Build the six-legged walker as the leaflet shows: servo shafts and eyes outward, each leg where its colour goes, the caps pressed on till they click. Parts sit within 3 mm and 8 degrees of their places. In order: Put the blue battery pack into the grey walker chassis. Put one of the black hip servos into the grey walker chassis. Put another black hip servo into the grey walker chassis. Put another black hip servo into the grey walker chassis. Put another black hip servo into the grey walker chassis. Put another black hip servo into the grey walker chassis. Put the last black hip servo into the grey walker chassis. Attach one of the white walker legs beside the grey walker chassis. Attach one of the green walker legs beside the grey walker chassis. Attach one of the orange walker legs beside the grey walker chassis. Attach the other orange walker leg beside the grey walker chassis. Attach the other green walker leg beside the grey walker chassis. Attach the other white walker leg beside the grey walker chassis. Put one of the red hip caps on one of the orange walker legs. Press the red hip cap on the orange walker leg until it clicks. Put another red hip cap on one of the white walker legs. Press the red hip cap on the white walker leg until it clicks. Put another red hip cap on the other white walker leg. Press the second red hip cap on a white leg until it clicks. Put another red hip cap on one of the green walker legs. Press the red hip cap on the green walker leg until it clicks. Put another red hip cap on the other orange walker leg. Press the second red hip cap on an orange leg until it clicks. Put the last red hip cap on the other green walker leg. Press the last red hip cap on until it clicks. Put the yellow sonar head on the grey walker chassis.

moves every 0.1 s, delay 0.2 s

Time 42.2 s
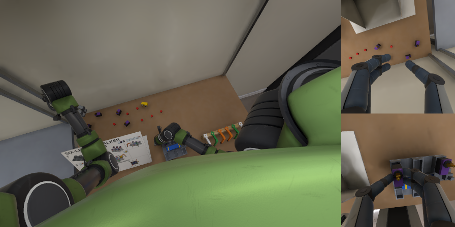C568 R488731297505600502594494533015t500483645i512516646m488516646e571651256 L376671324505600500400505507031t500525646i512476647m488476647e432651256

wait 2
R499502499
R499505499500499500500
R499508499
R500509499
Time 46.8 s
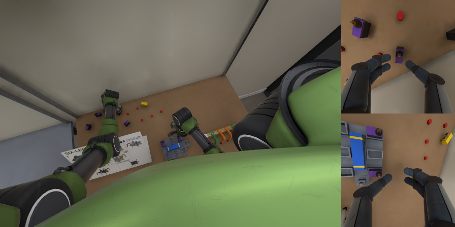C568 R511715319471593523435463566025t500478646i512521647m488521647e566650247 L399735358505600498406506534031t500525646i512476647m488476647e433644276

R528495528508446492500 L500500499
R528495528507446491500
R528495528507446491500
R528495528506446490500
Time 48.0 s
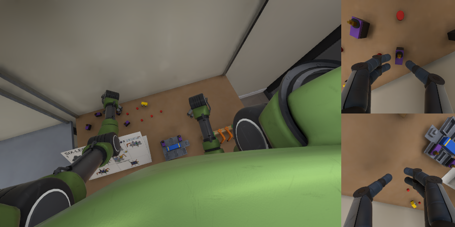C568 R538710346492599493457490410025t500478646i512521647m488521647e554652249 L399735357505600498406506534031t500525646i512476647m488476647e433644276

R507498507503485495500
hold
R501499500501498499500
hold
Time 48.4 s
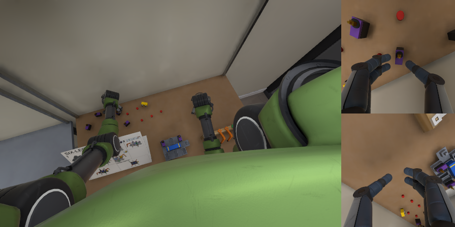C568 R541709349498600495473495404025t500478646i512521647m488521647e553652249 L399735357505600498406506534031t500525646i512476647m488476647e433644276

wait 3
R500500499
R499500498 L499499499
hold
hold
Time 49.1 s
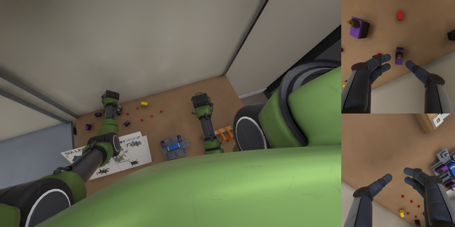C568 R541709349498600496473496404025t500478646i512521647m488521647e553652249 L399735357505600498406506534031t500525646i512476647m488476647e433644276

hold
L500504499500499500500
L499509498
L499514498500498500500
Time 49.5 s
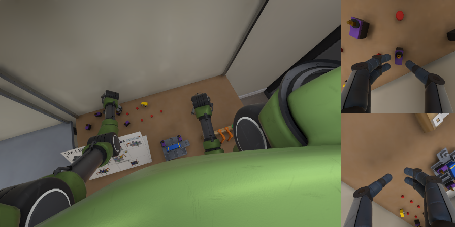C568 R541709348499600496473496404025t500478646i512521647m488521647e553652249 L399736357505600498406506534031t500525646i512476647m488476647e433644276

L499515499
L500515499
L500513499t500495500i500504500m500504500
L501509499i500505500m500505500
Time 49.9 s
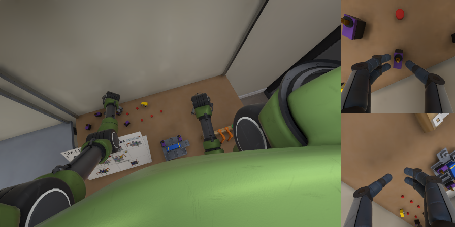C568 R541709348498600496473496404025t500478646i512521647m488521647e553652249 L398741357505600498405506532031t500525646i512476647m488476647e432641280

L501506499t500495500i500505500m500505500
Lt500494500i500505500m500505500
Lt500495500i500505500m500505500
Lt500495500i500505500m500505500
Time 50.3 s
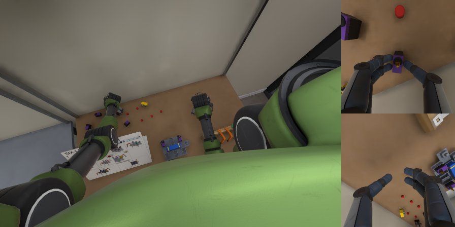C568 R541709348498600496473496404025t500478646i512521647m488521647e553652249 L398744357505600498405506532020t500519646i512481647m488481647e431640283

Lt500498499i500501499m500501499
Lt500494497i500504498m500504498
Lt500490495i500507497m500507497
L500496499t500489495i500508497m500508497
L500492499t500490496
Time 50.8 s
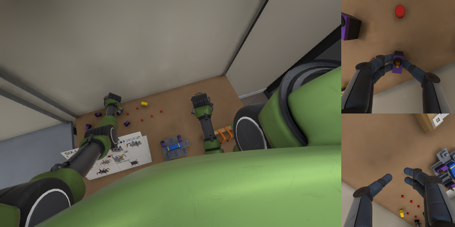C568 R541709348498600496473496404025t500478646i512521647m488521647e553652249 L398744357505600498405506532015t500516645i512483646m488483646e431639283

L500485499t500491497i500509497m500509497
L500479499501499500500
L502473499502491499500
L505470498504481498500
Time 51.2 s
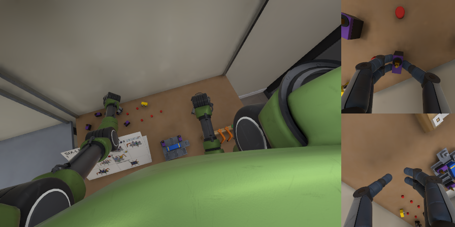C568 R541709348498600496473496404025t500478646i512521647m488521647e553652249 L398739357505600499405505531015t500516645i512483646m488483646e432642279

L513468496506468496500
L522469494508458494500
L534473491509451493500
L543478488510446492500
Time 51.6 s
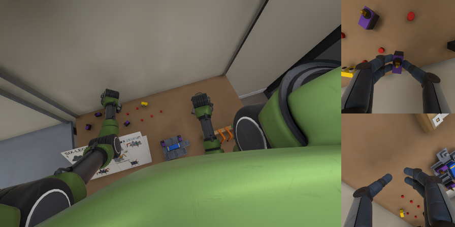C568 R541709348499600496473496404025t500478646i512521647m488521647e553652249 L402730357508599507400508501015t500516645i512483646m488483646e435646273

L551483484510444492500
L556487480509443492500
L560490475508444492500
L562492472507444492500
